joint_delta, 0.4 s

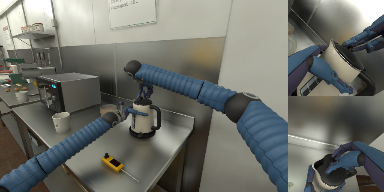R joints 104 24 -82 79 -128 104 -61, 934 -115 240, 35 15 -93, 40 -92 0, 43, tips 15 12 144, 24 71 142, 6 71 142, -9 31 70. L joints 70 23 -60 85 49 -21 102, 916 -128 156, 10 -99 -10, -99 -10 0, 116, tips 15 24 139, 23 -118 138, 6 -120 137, -11 -123 131. Torso joints 305. Camera 128 -13 495, 95 -14 -29, -14 -99 1

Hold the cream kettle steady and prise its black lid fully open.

R500500500500501500501501t500500500i500500500m500500500r500500500 L501500499501502500499492t500479505i499520504m500512502r500507502
